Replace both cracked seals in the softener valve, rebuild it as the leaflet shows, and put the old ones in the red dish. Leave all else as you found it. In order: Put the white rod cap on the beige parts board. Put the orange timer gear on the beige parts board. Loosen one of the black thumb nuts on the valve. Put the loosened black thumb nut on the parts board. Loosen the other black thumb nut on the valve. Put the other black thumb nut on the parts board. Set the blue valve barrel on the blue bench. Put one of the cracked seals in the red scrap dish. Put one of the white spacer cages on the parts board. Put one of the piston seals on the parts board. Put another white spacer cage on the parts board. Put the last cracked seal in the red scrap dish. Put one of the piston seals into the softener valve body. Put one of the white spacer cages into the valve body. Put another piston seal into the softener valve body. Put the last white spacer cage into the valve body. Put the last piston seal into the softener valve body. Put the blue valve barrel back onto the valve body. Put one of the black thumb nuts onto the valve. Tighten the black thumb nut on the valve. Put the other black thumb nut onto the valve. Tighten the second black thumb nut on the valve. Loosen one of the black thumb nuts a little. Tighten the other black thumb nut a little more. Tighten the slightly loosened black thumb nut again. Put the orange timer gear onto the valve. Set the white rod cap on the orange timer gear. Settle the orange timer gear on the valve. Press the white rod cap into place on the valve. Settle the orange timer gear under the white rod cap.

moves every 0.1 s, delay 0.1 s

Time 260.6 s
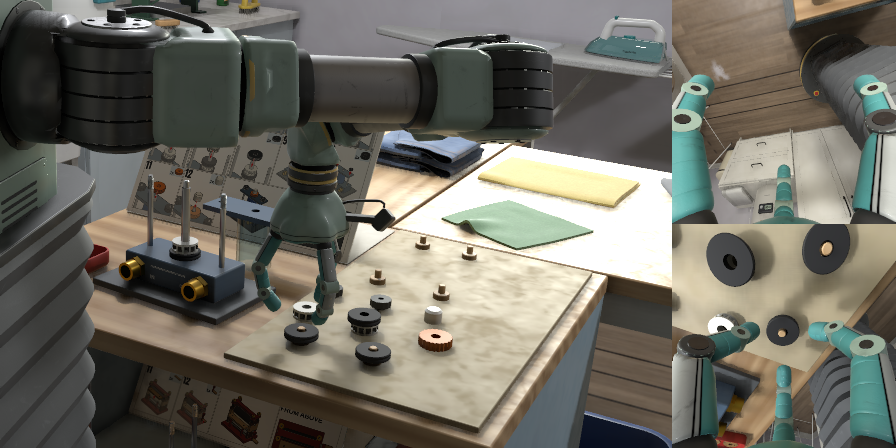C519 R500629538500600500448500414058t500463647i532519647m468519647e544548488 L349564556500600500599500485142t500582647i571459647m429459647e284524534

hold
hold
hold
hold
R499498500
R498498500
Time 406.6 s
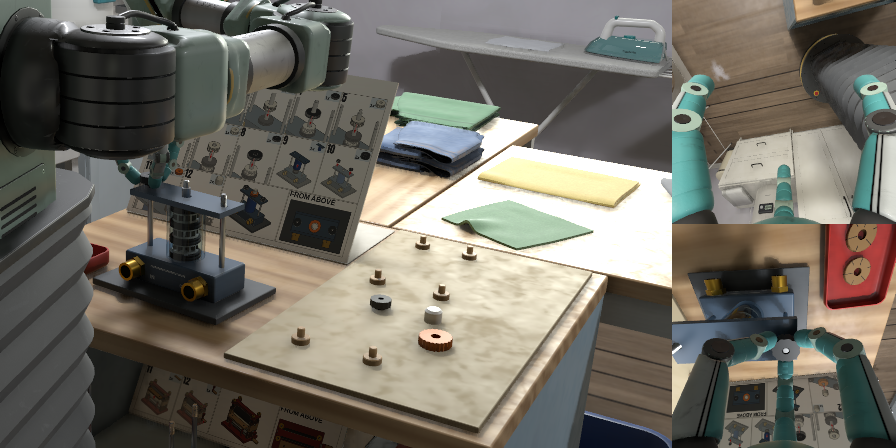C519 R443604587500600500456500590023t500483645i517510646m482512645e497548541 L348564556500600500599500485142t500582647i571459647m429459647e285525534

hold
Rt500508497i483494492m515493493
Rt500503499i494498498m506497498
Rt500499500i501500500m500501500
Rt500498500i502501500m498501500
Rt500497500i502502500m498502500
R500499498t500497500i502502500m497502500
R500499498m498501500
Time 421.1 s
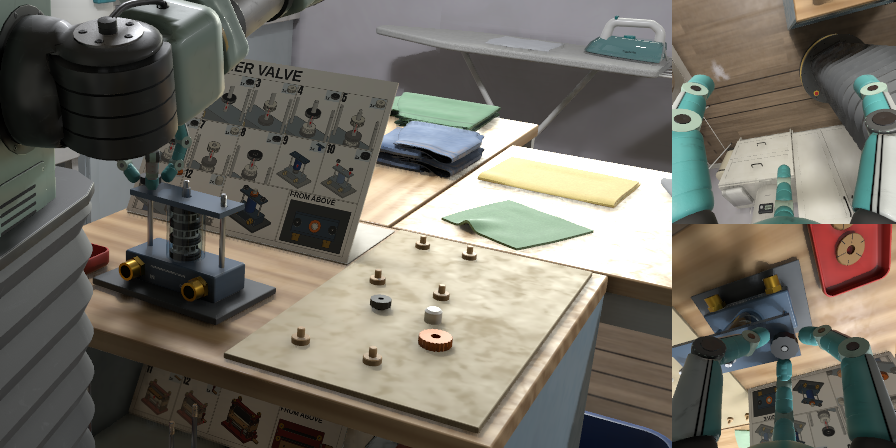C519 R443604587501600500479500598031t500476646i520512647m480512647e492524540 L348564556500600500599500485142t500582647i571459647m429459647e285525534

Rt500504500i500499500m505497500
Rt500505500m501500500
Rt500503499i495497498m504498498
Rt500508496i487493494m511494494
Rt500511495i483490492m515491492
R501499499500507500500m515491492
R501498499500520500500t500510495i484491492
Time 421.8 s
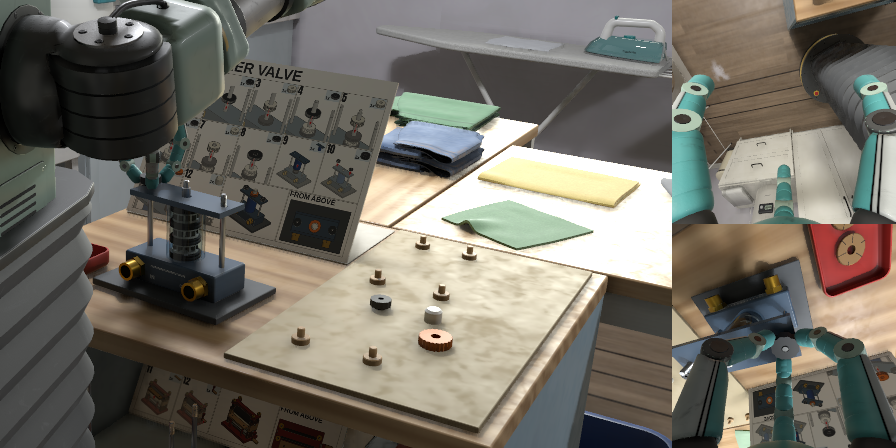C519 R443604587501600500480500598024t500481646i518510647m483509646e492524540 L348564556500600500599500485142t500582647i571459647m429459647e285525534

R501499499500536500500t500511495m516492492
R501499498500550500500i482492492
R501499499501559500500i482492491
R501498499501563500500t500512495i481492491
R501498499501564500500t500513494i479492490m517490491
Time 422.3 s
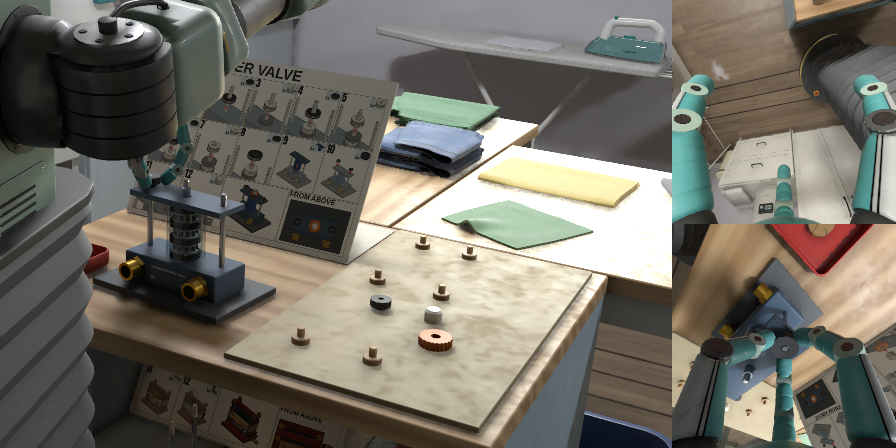C519 R443604587501600500544500590024t500481646i519509647m483510646e493526540 L348564556500600500599500485142t500582647i571459647m429459647e285525534

R502498499501564500500t500515493i478491488m519489489
R502498499501564500500
R502498499500564500500i479491489
R502498499500564500500m519491490
R503498499500564500500
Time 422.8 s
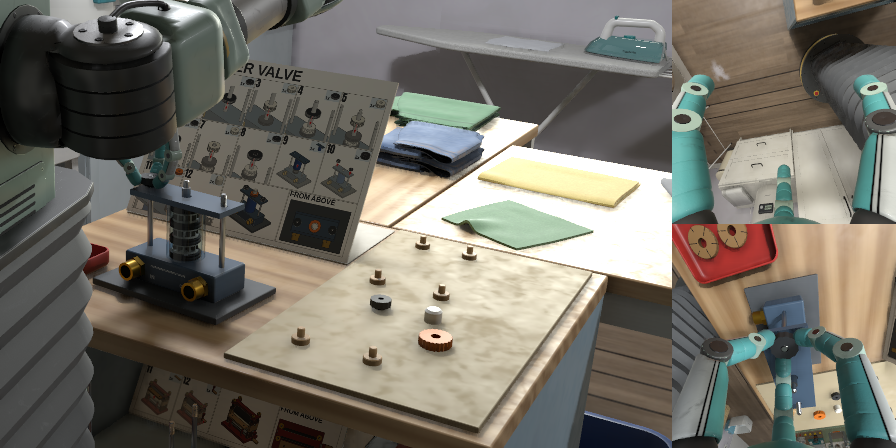C519 R443604587500600499599500512023t500481646i518509646m483509646e494528540 L348564556500600500599500485142t500582647i571459647m429459647e285525534

R503499499501564499500e502510501
R503499499501564499500
R502499499501565499500
R503498499500565500500
R503498498500564500500
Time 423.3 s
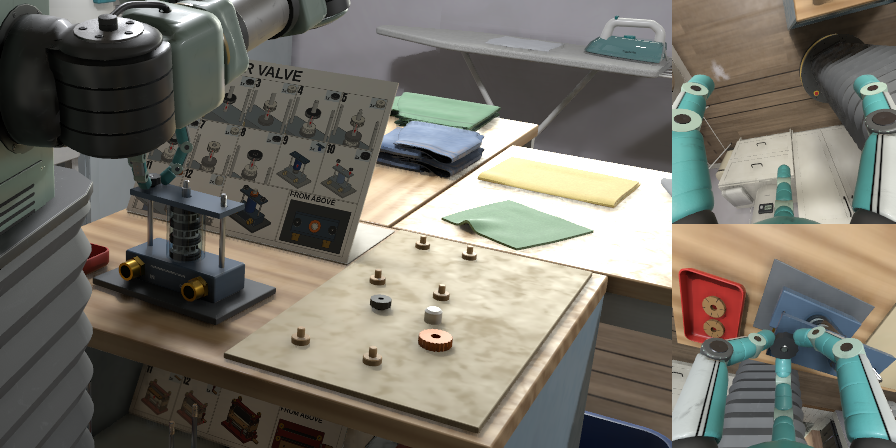C519 R443604587501600500564499423023t500481646i518509646m483509646e495531541 L348564556500600500599500485142t500582647i571459647m429459647e285525534

R503499498500564500500
R503499498501564499500
R503499498501564499500
R502498498500564500500
R502498497500565500500t500514493i480491489m521491489
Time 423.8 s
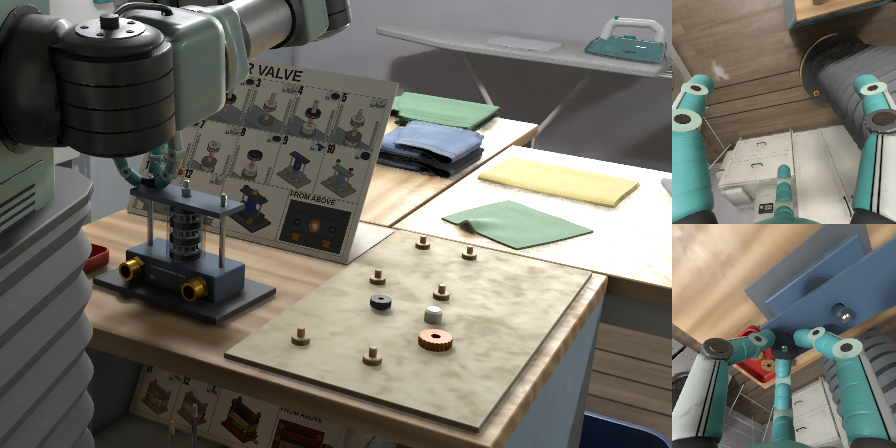C519 R443604587501600500470500404023t500481646i517510646m482509647e496535541 L348564556500600500599500485142t500582647i571459647m429459647e285525534

R502498497500565500500
R502498497500564499500
R502498497500564500500
R502498497500564500500
R502498497500564500500
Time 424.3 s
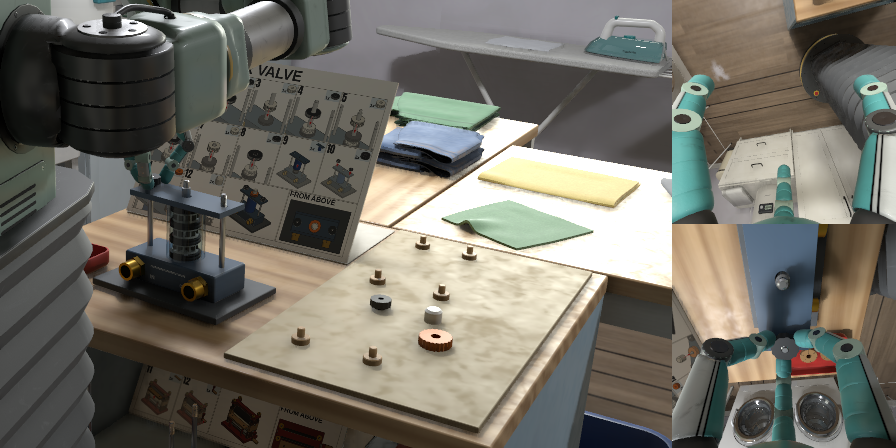C519 R443604587501600500407501464023t500482646i517510646m483510647e496538541 L348564556500600500599500485142t500582647i571459647m429459647e285525534

R501498497500564500500
R501499498500564500500
R501499498500564500500
R501499498500558500500
R501499498500548500500t500513494i478492489
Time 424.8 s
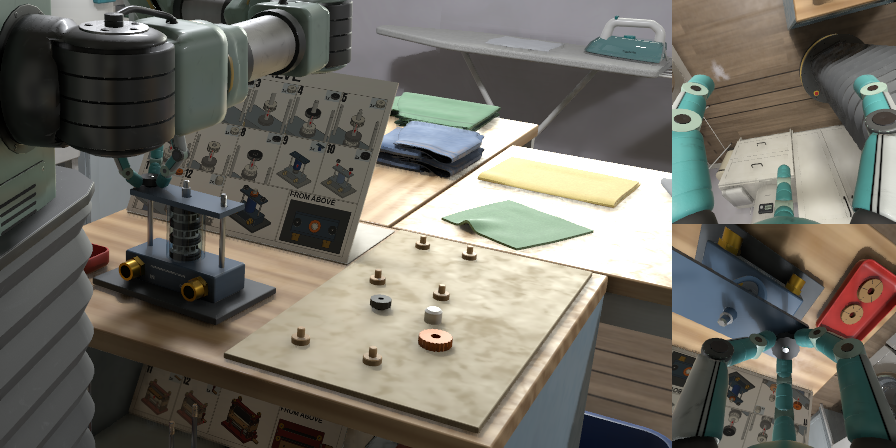C519 R444604587500600500425500566023t500482646i518510647m483510647e497545541 L348564556500600500599500485142t500582647i571459647m429459647e285525534

R501499498500532500500
R501499499500517500500
hold
hold
hold
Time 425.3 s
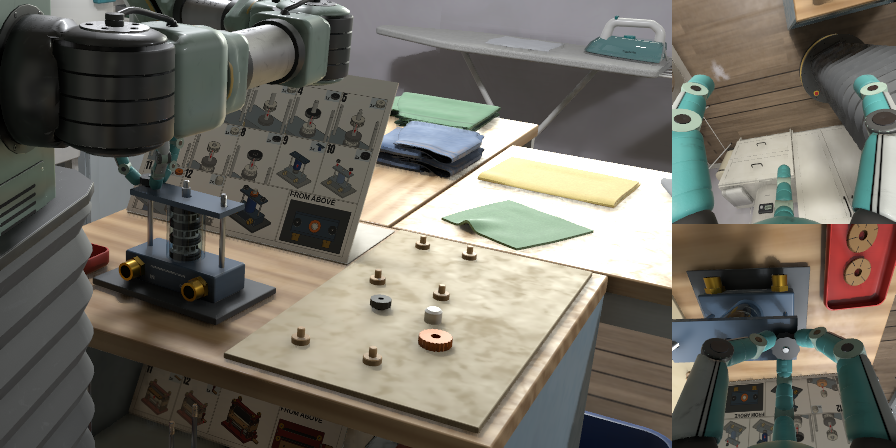C519 R444604587500600500455500589023t500482646i518511647m483510647e497546541 L348564556500600500599500485142t500582647i571459647m429459647e285525534

Rt500506497i488496495m511495495
Rt500501500i499500500m501500500
Rt500499500i501501500m499501500
Rt500498500i502501500m498501500
Rt500497500i502502500m497502500
Rt500496500i503502500m497502500
hold
Rt500498500i501501500m498501500
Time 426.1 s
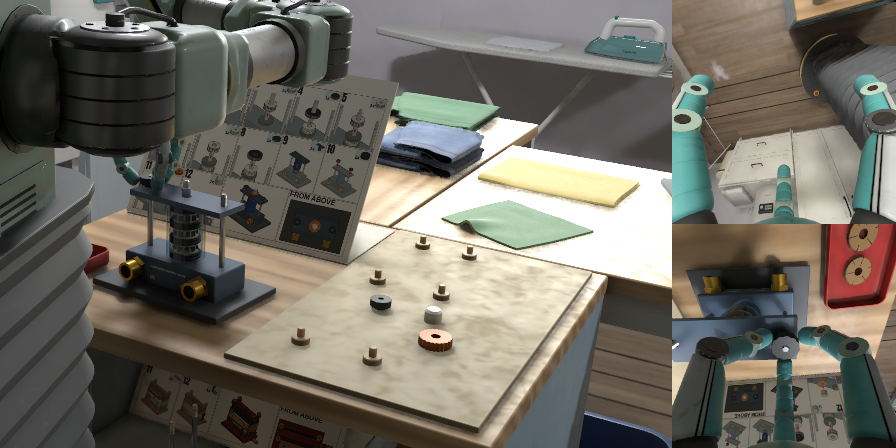C519 R444604587500600500455500589034t500476646i523513647m479513647e497546541 L348564556500600500599500485142t500582647i571459647m429459647e285525534

Rt500498500
hold
R501498498500493500500i500499499
R501498498500480500500
R501499498500464500500
R501499499500450500500
R500499499500441500500
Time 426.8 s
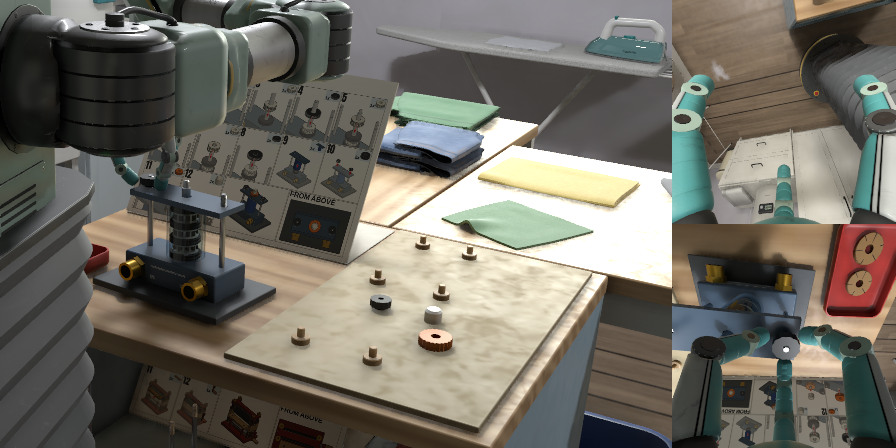C519 R444604587500600500431501573036t500474646i523513646m478513647e497544541 L348564556500600500599500485142t500582647i571459647m429459647e285525534

R500498499500437500500
R500499498500436500500
R501498499500436500500
R501498498500436500500
R501498498500436500500
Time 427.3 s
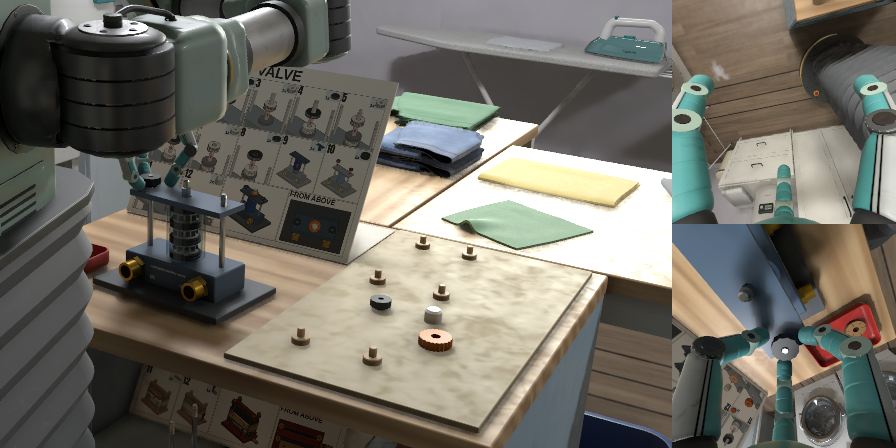C519 R443604587501600500401501484036t500474646i523513646m478513647e496538541 L348564556500600500599500485142t500582647i571459647m429459647e285525534

R501499498499436500500
R500499499499436500500
R501499499499437500500
R501499498500437501500
R501498498500436501500
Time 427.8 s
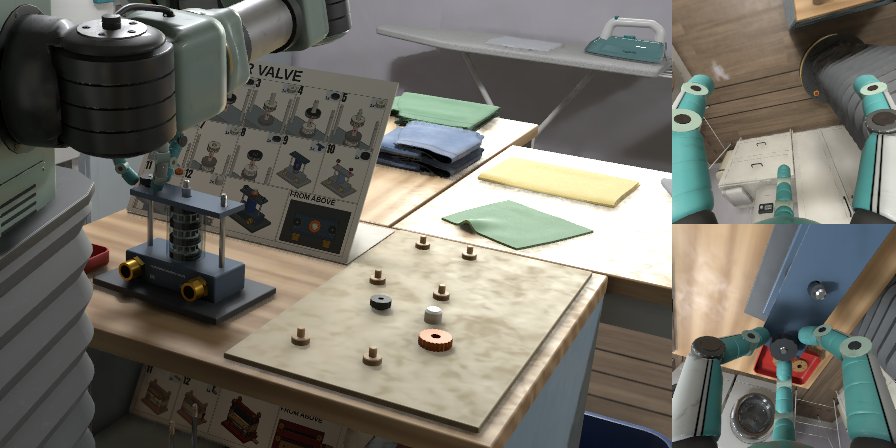C519 R443604587501600499460500408036t500474646i523513646m478513647e495534541 L348564556500600500599500485142t500582647i571459647m429459647e285525534

R501498498500436501500
R501498498500436500500
R501498499500436500500
R501499499500436500500
R500499499500436500500
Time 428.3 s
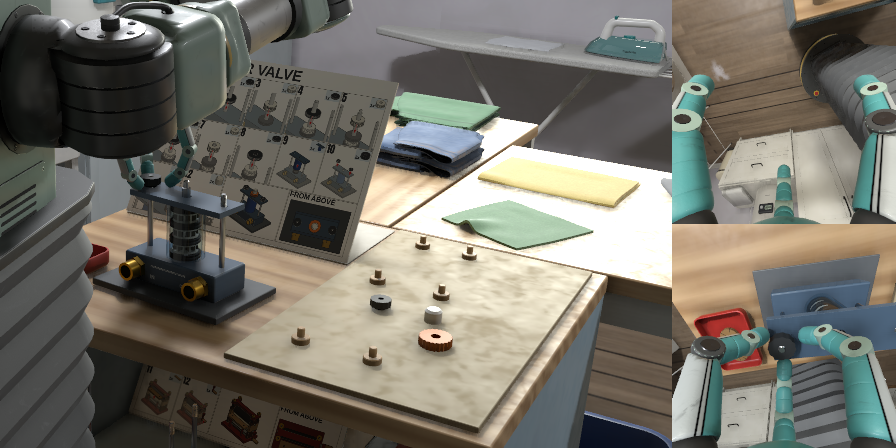C519 R444604587501600500555499417036t500474646i523513646m478513647e495530540 L348564556500600500599500485142t500582647i571459647m429459647e285525534

R500498499500436500500
R500498499500436500500
R501499499499436500500
R501499499499436500500
R501499498499436501500
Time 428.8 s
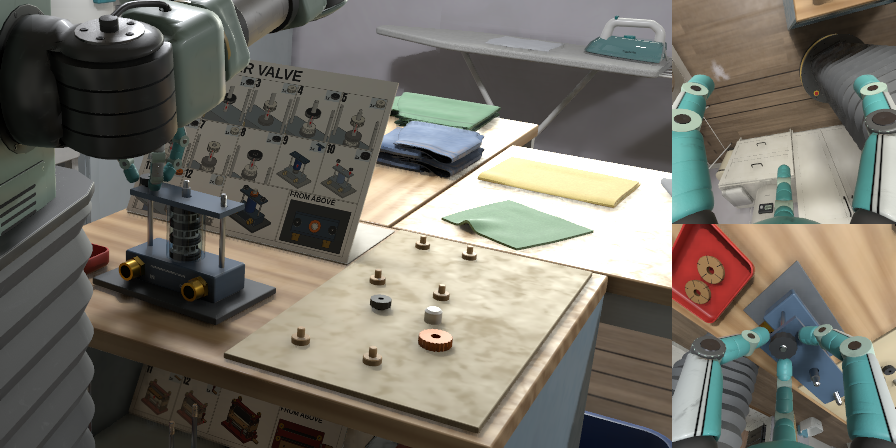C519 R443604587501600500600499501036t500474646i523513646m478513647e493528541 L348564556500600500599500485142t500582647i571459647m429459647e285525534

R501498498500436501500
R501499498500436501500
R501499499500437500500
R501499499500436500500
R501499499500436500500
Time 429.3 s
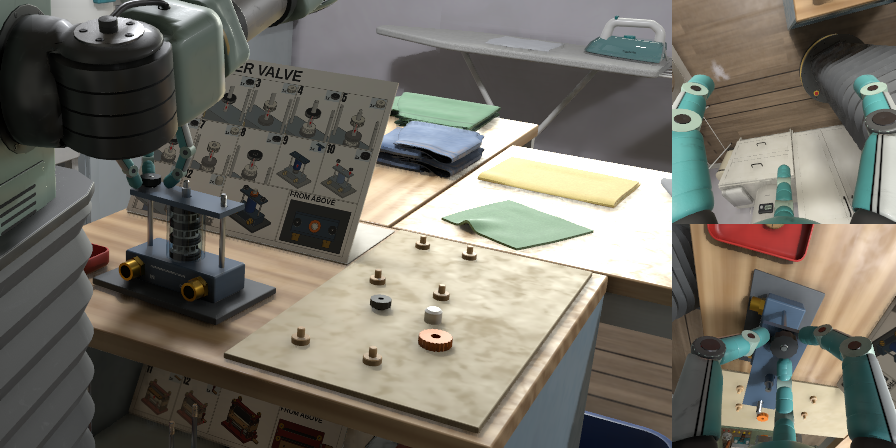C519 R443604587501600500553500585036t500474646i523513646m478513647e493526540 L348564556500600500599500485142t500582647i571459647m429459647e285525534

R501499498500442500500
R500499498500453500500
R500498498500468500500
R501499498500483500500
R501499499
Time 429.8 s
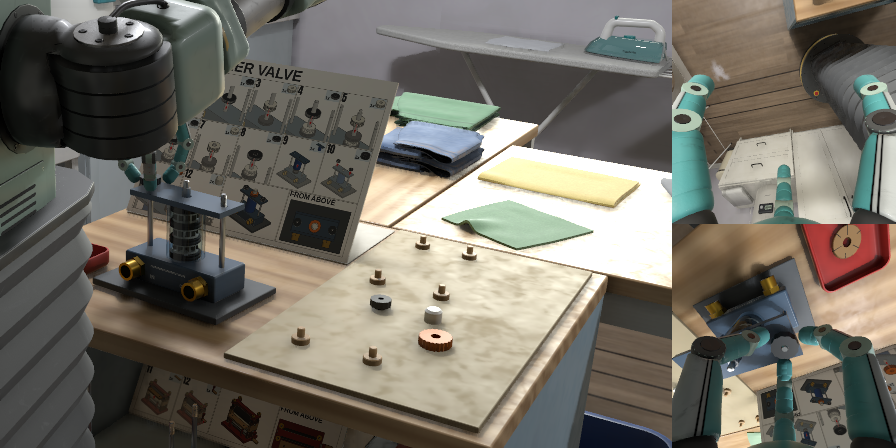C519 R443604587501600500482500598036t500474646i523513646m478513647e492524540 L348564556500600500599500485142t500582647i571459647m429459647e285525534

hold
hold
hold
Rt500504500i496498500m505497499
hold
Rt500504500i496498500m504497500
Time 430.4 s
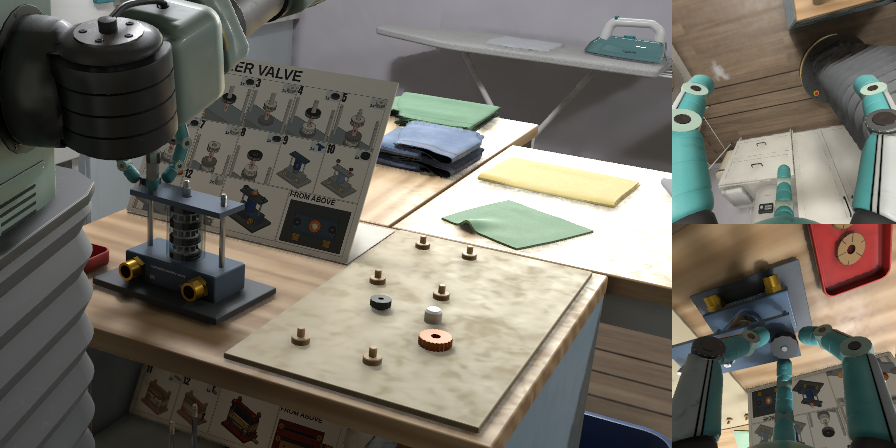C519 R443604587501600500479500598032t500476646i521512646m480512647e492524540 L348564556500600500599500485142t500582647i571459647m429459647e285525534

Rt500504500i496498500m504497500
Rt500502500i500501500
Rt500501500i499500500m501499500
R501499498t500506497i492495496m508496496
Rt500511495i485491493m513492493
R501499498500507500500m513492493
R501499498500520500500
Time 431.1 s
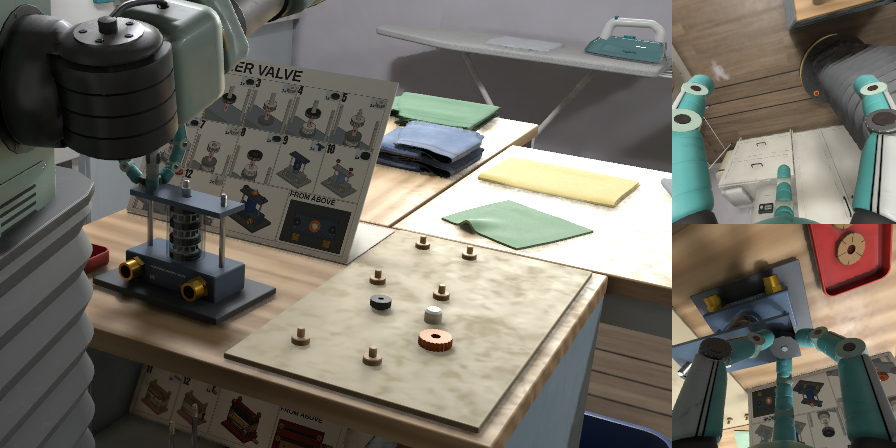C519 R443604587501600500479500598024t500480646i518511646m484509646e492525540 L348564556500600500599500485142t500582647i571459647m429459647e285525534

R501499498500536500500
R501499498500550500500
R501499498500559500500
R501498498501563500500
R501498498501564500500t500511495i485491492m513492492
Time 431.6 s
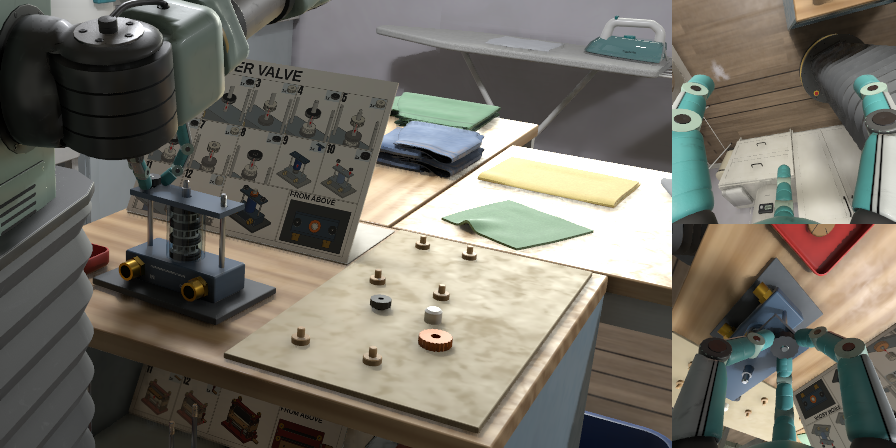C519 R444604587501600499544500590024t500480646i519510646m485509646e493526540 L348564556500600500599500485142t500582647i571459647m429459647e285525534

R501499498501564500500t500513494i483490491m515491491
R501499499501564500500t500514493i481489489m517490490
R501499499500564500500i481490490
R501498499500564500500
R502498500500564500500
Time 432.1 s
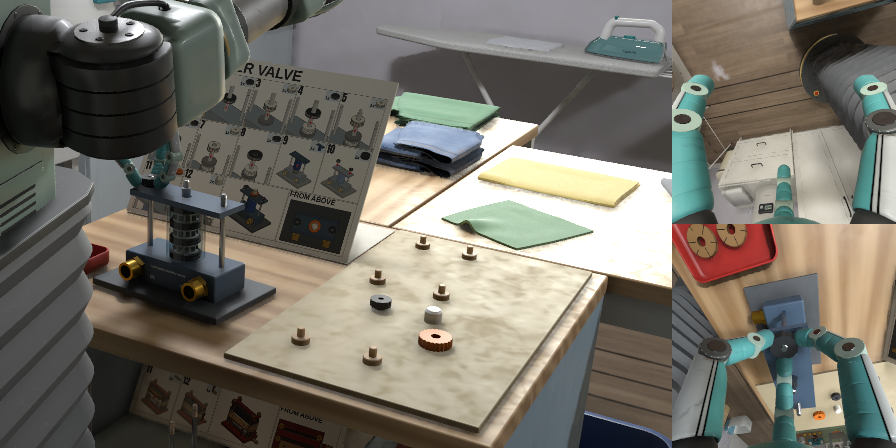C519 R443604587500600499599500512023t500480646i518510646m485509646e494528540 L348564556500600500599500485142t500582647i571459647m429459647e285525534

R502498500501564499500
R502499499501565499500e502511501
R502499499501565500500
R502499500501564500500
R502499500500564500500i483489491
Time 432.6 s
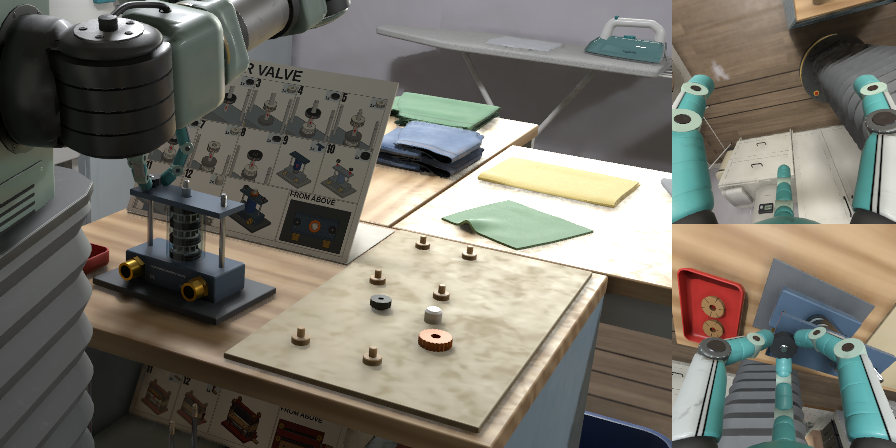C519 R443604587500600500564500423023t500480646i517510646m484509646e495532541 L348564556500600500599500485142t500582647i571459647m429459647e285525534

R502498499500564499500
R502498499500564499500
R503499499501564499500
R503499499501564500500
R503498498501565500500
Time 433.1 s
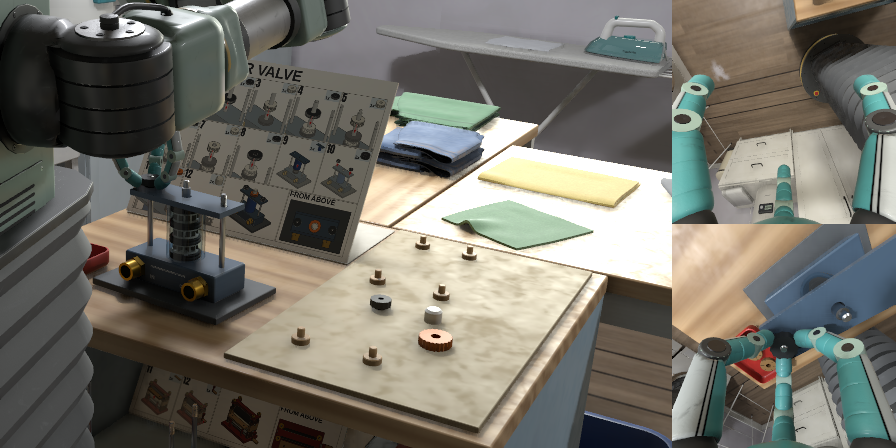C519 R443604587501600499480500402023t500480646i518510646m484509646e495534541 L348564556500600500599500485142t500582647i571459647m429459647e285525534

R503498498500565500500
R503499498500564500500i483488490
R503499498500564500500
R503499497500564499500
R503499497500564499500
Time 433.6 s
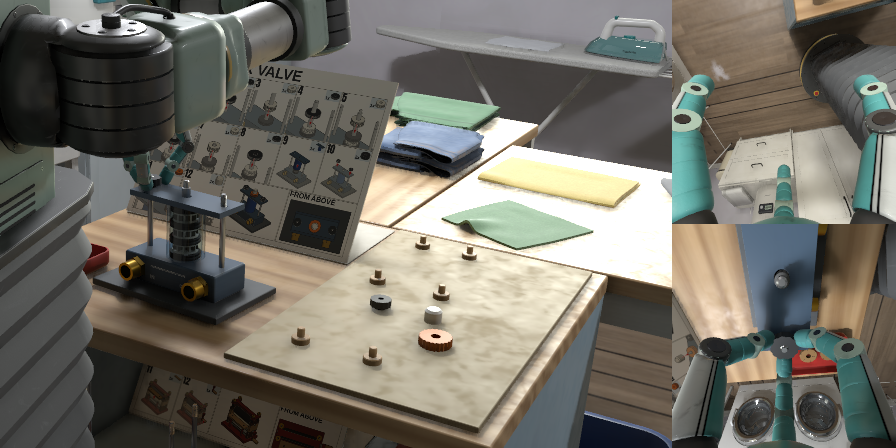C519 R443604587500600500404500473023t500480646i518510646m484510646e497539541 L348564556500600500599500485142t500582647i571459647m429459647e285525534

R503499497500564500500
R502499497500564500500
R502499498500564500500
R502499498500558500500
R501499497500548500500
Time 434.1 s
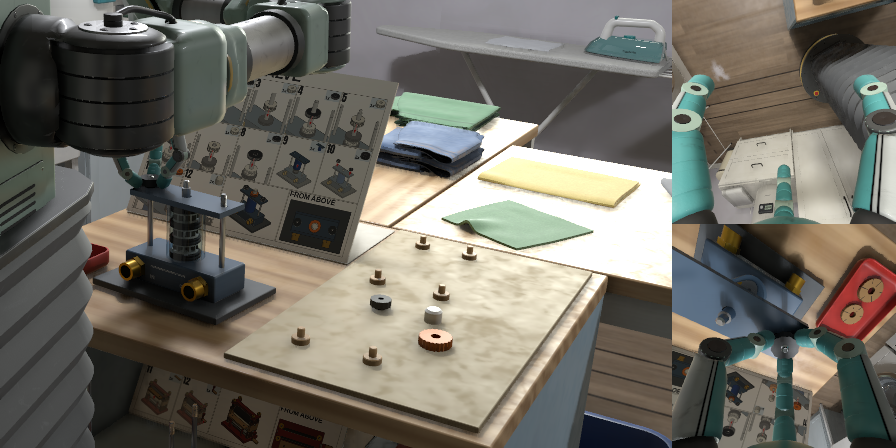C519 R443604587500600500425500566023t500481645i518510646m485510646e497545541 L348564556500600500599500485142t500582647i571459647m429459647e285525534

R501499497500533500500m515489490
hold
hold
R501499498500501499500
hold
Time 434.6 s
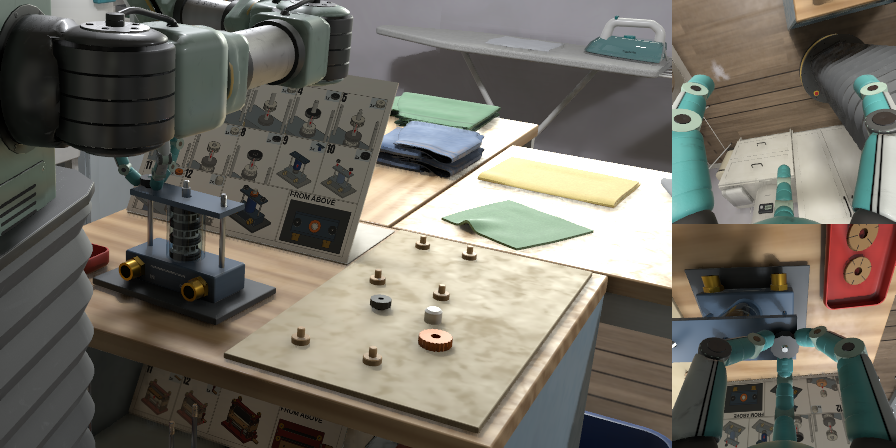C519 R444604587500600500455500589023t500480646i519510646m485510645e497546541 L348564556500600500599500485142t500582647i571459647m429459647e285525534

hold
Rt500507497i490494495m508494496
Rt500501500i499500500m501500500
Rt500499500i501501500m499501500
Rt500497500i502501500m498501500
Rt500497500i502501500m498501500
hold
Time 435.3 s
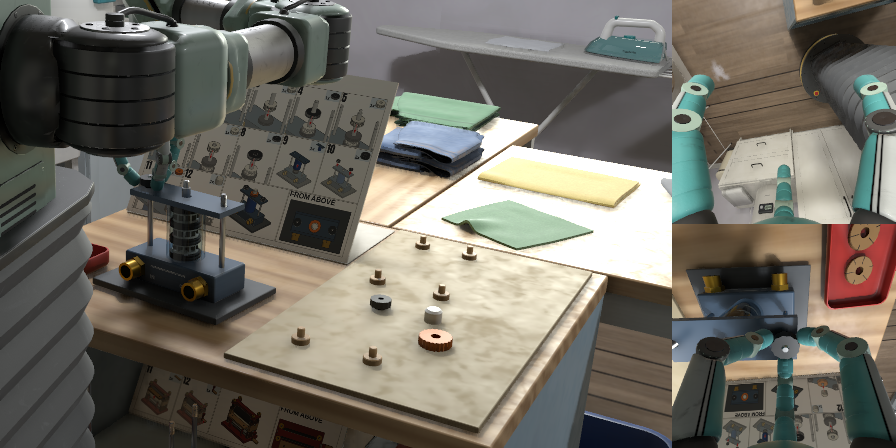C519 R444604587501600500455501589029t500478646i521512647m483511646e497546541 L348564556500600500599500485142t500582647i571459647m429459647e285525534

Ri501500500
Rm497501500
R500498498500493501500
R500498498500480501500
R501498498500464500500
R501498499500450500500t500499500i500501500m498500500
R501498499500442500500t500498500
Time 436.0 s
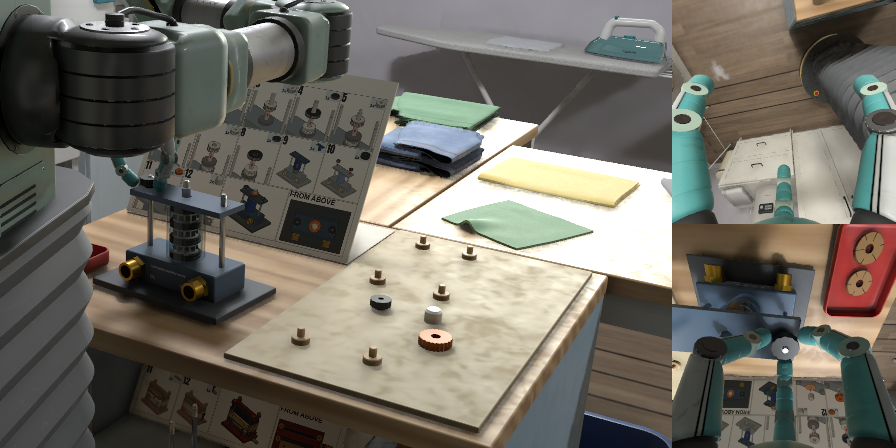C519 R444604587501600500431501573033t500476646i522513647m480513646e497544541 L348564556500600500599500485142t500582647i571459647m429459647e285525534

R501498498500438500500
R501499498500437500500
R501498498500436500500
R500499499499436500500
R500498499499437500500
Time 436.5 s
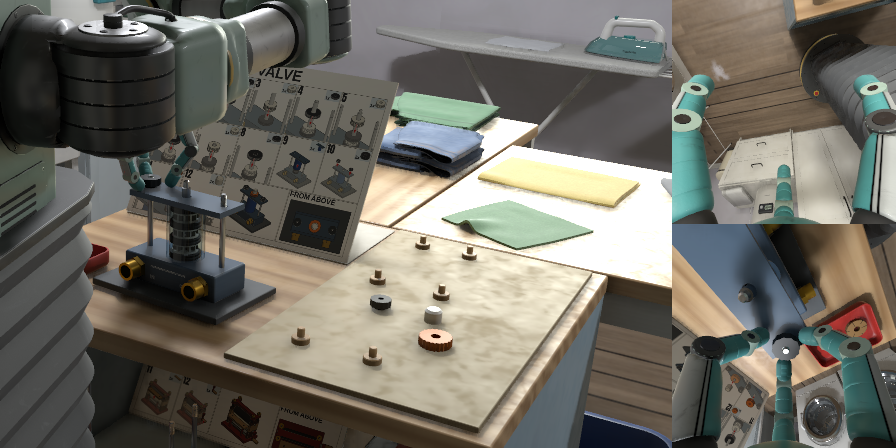C519 R444604587501600500401501485035t500474646i522513647m478513646e496539541 L348564556500600500599500485142t500582647i571459647m429459647e285525534

R500498499499437500500
R501498499500437501500
R501498498500437501500
R501499498500437501500
R501498498500436500500
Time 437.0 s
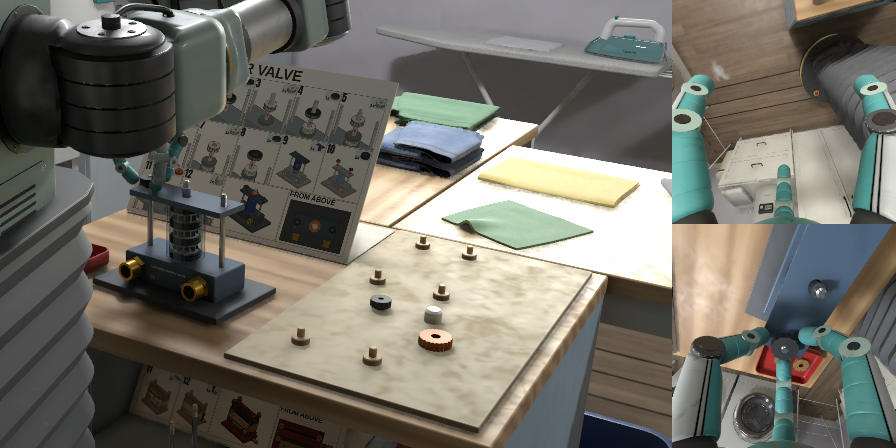C519 R443604587500600499458500409035t500474646i522513647m478513646e496534541 L348564556500600500599500485142t500582647i571459647m429459647e285525534

R501498498500436500500
R500498499500436500500
R500498499500437500500
R500499499500437500500
R501499498500437500500
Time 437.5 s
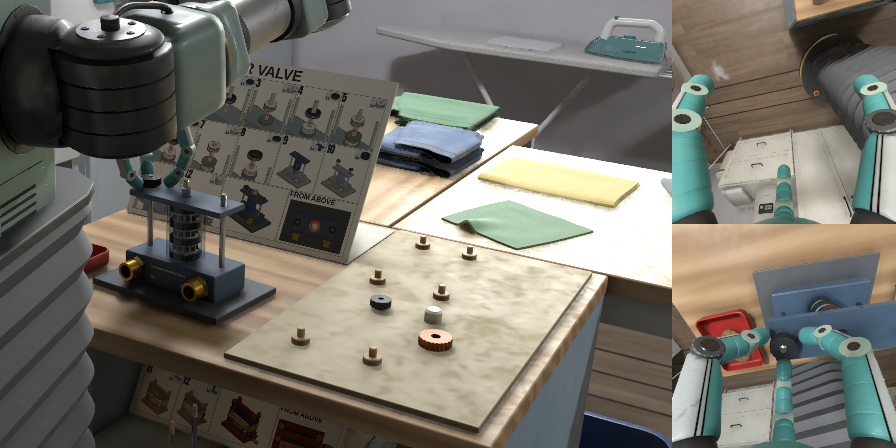C519 R443604587501600500553499415035t500474646i522513647m478513646e494530541 L348564556500600500599500485142t500582647i571459647m429459647e285525534

R501499498500442501500
R501498498500453500500
R501499498500468500500
R501499499500484500500
R501499499
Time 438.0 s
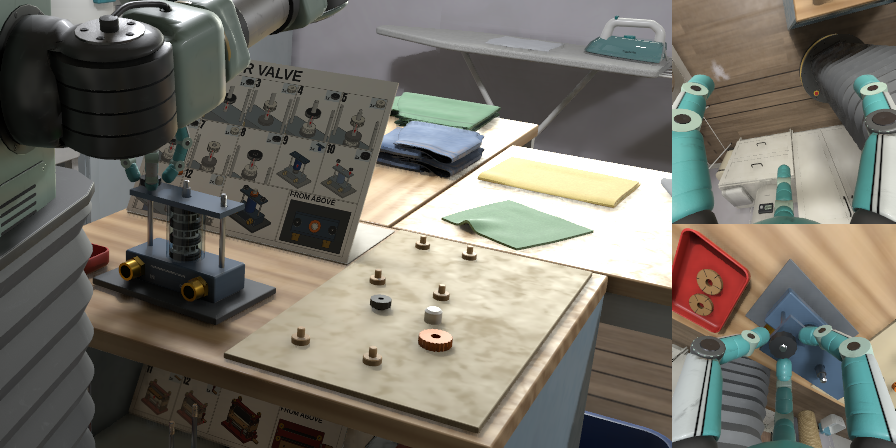C519 R443604587501600500596499474035t500474646i522513647m478513646e494529540 L348564556500600500599500485142t500582647i571459647m429459647e285525534

hold
R501499498500500500500
hold
Rt500504501i496497500m503498501
hold
Rt500505500i495497500m504498500
Rt500506500i495497500m505497500
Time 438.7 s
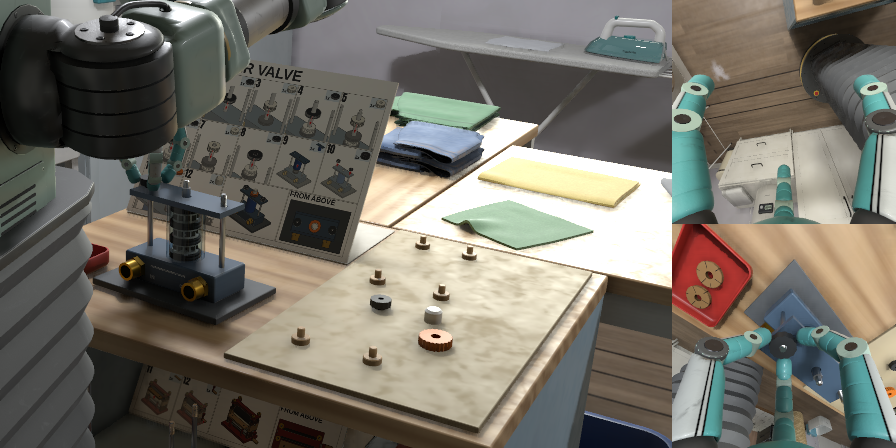C519 R443604587501600500597499476029t500477647i519511647m480511647e494529540 L348564556500600500599500485142t500582647i571459647m429459647e285525534

Rt500501500i495497500m505497500
Rt500504498i495497498m505497498
Rt500510495i488493493m512493493
Rt500516492i481490488m519490488
R501498499500502500500t500516492i481490488m519490488
R501498499500507500500m519490489
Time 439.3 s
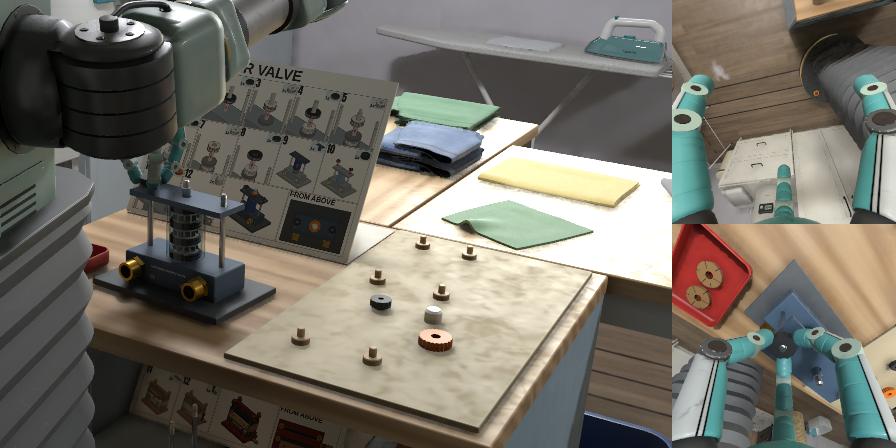C519 R443604587501600500597499476024t500480646i517509646m483509646e494529541 L348564556500600500599500485142t500582647i571459647m429459647e285525534

R501497498500513500500t500515493
R501497498500518500500
R502497498501520500500
R501497499501521500500
R501497499501522500500
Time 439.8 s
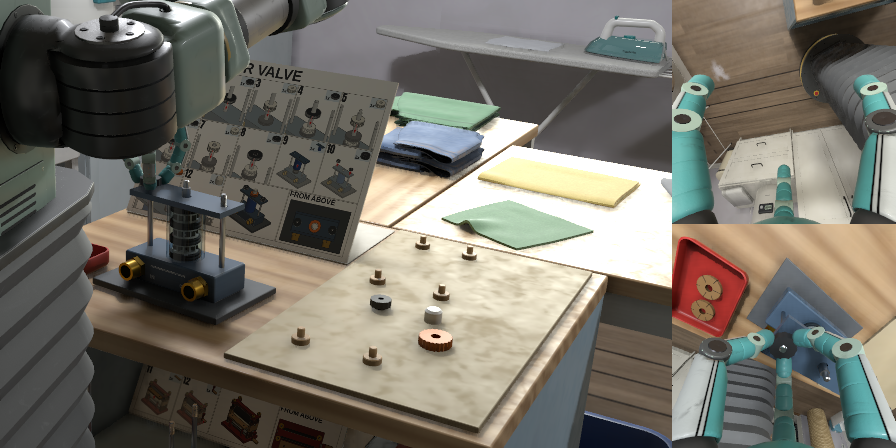C519 R443604587501600500589499454023t500480646i517509646m483510646e494529540 L348564556500600500599500485142t500582647i571459647m429459647e285525534

R501497499500522500500
R501497499500522500500
R501498499500522500500
R501498498500522500500
R501498498501522500500
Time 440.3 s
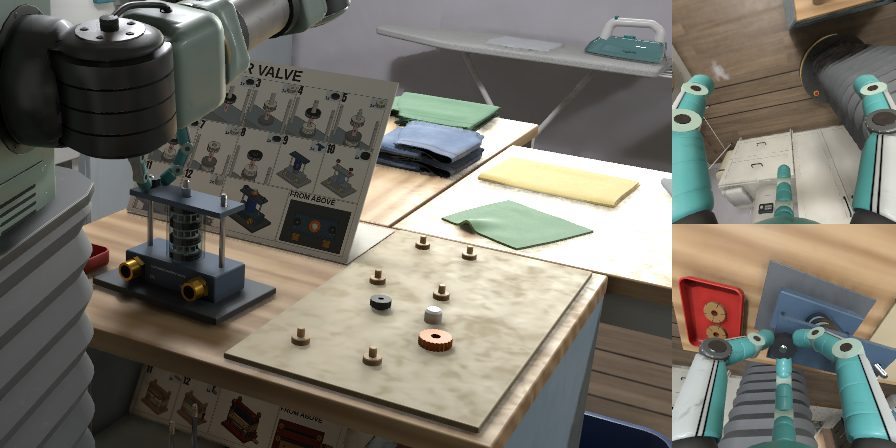C519 R443604587501600499568499427023t500480646i517509646m483510646e494530541 L348564556500600500599500485142t500582647i571459647m429459647e285525534

R501498498501522500500
R501498499500522500500
R501498499500522500500
R501498499500522500500
R501498498500521500500
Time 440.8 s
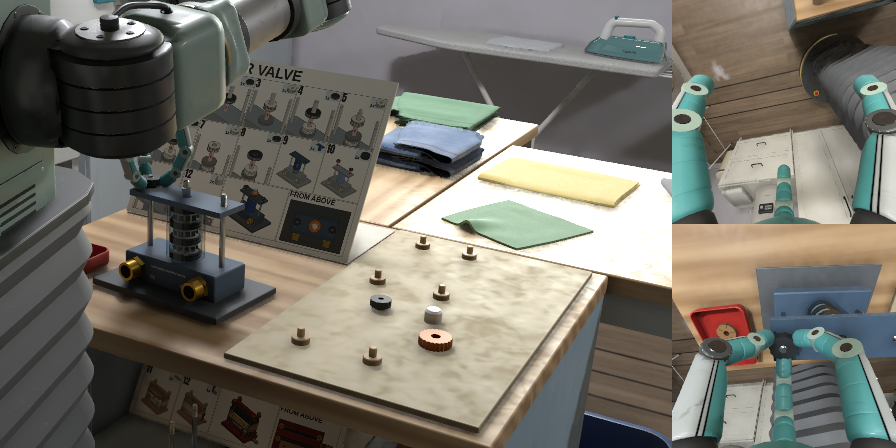C519 R443604587501600500539499408023t500480646i517509646m483510646e495531541 L348564556500600500599500485142t500582647i571459647m429459647e285525534

R501498498500521500500
R501498499500522500500
R501498499501522500500i481491489m518489489
R501497498501522500500
R501497498500522500500
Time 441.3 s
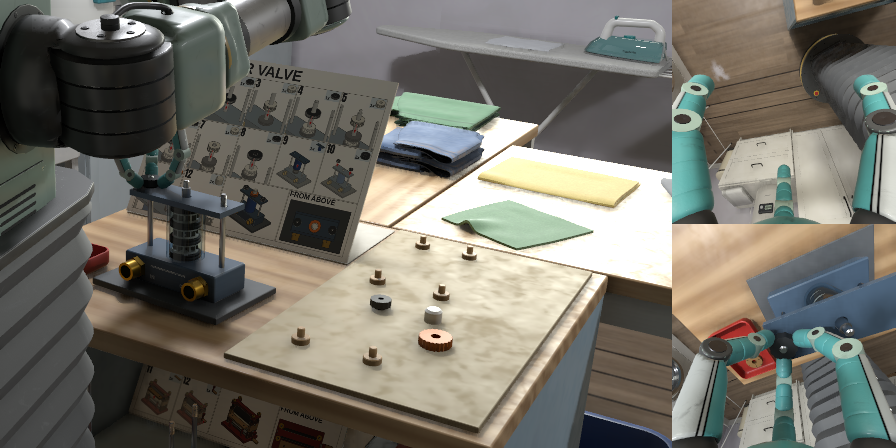C519 R443604587500600500506500400023t500480646i517509646m483510646e495533541 L348564556500600500599500485142t500582647i571459647m429459647e285525534

R501498498500522500500
R501498498500522500500
R502498498500521500500
R501498498500521500500
R501498498500522500500
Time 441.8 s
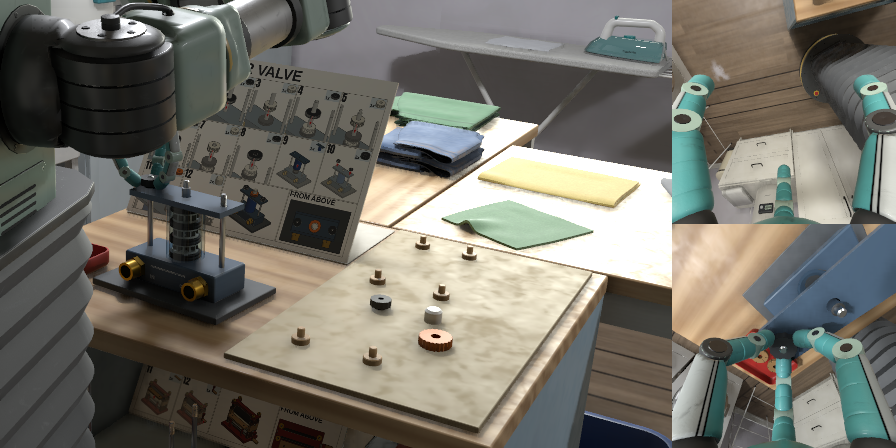C519 R443604587500600500473500404023t500480646i516510646m482510646e496534541 L348564556500600500599500485142t500582647i571459647m429459647e285525534

R501498498500522500500
R501498498500522500500
R501498499500522500500
R501498499501522500500
R501498499501522500500
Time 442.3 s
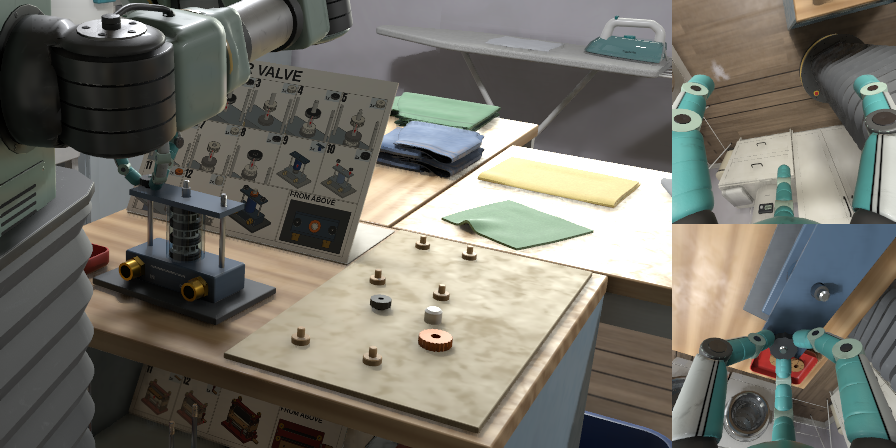C519 R443604587500600499441500419023t500480646i517510646m482510646e496535541 L348564556500600500599500485142t500582647i571459647m429459647e285525534

R502498499500521500500
R502498499500521500500
R502498499500522500500
R501498499500522499500
R501497499500522499500
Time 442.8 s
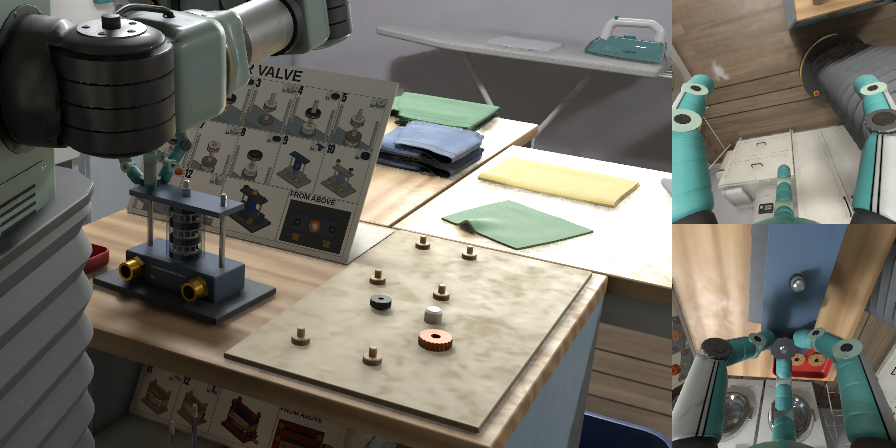C519 R443604587500600500418500443023t500481646i517510646m482510646e496537541 L348564556500600500599500485142t500582647i571459647m429459647e285525534

R501497499500522500500
R501497499501522500500
R501498499501522500500
R501498499501522500500
R501497499500522500500
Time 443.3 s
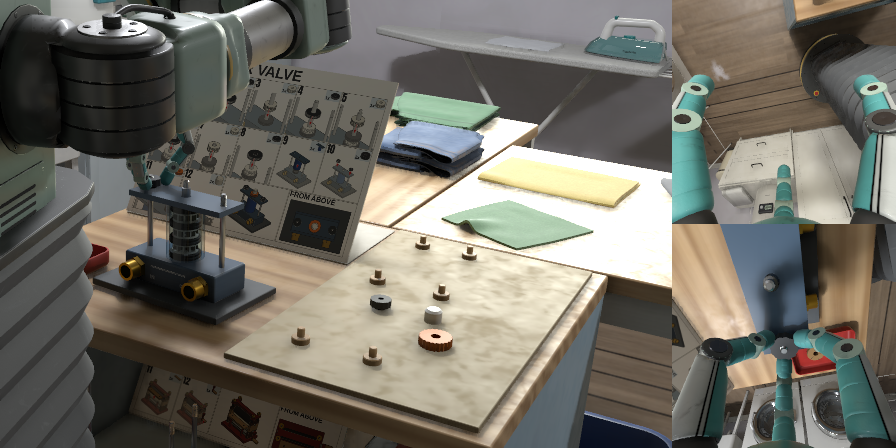C519 R443604587501600500403501474023t500481646i517510646m483510646e496538541 L348564556500600500599500485142t500582647i571459647m429459647e285525534

R501497499500521500500
R501497499500521500500
R501497499500522500500
R501497499500522500500
R502497499501522500500t500513494i480491489m519489489
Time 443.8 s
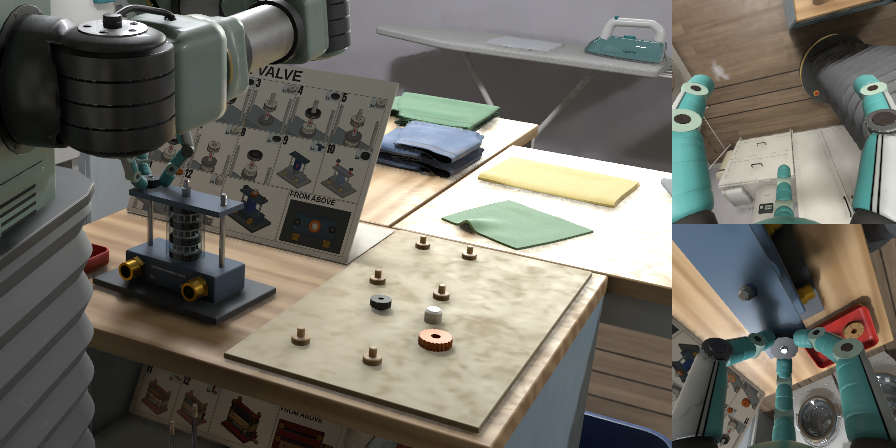C519 R443604587500600499400501508023t500481646i517510646m483510646e496540541 L348564556500600500599500485142t500582647i571459647m429459647e285525534

R502497499501522500500
R502497499501522500500
R501497499500522500500
R501497499500522500500
R501497498500522500500
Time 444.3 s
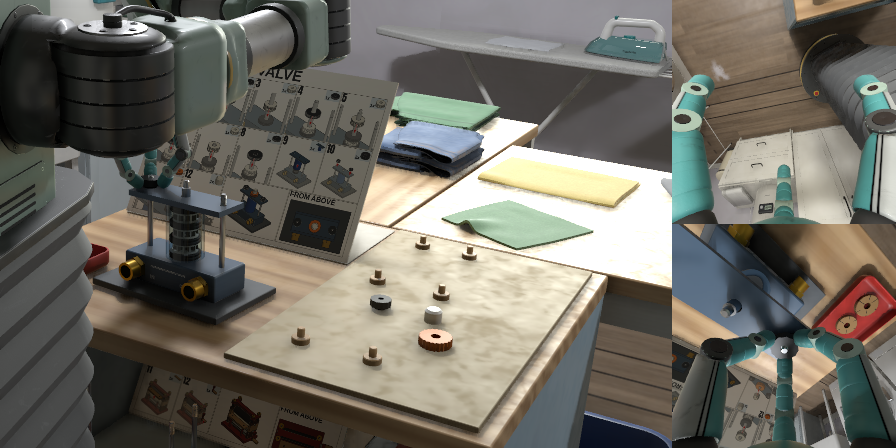C519 R443604587500600500409500542023t500481646i517510646m483511646e497541541 L348564556500600500599500485142t500582647i571459647m429459647e285525534

R502497498500521500500e499508501
R502498499500521500500
R501498499501522500500
R501498498501522499500
R501498498501522500500
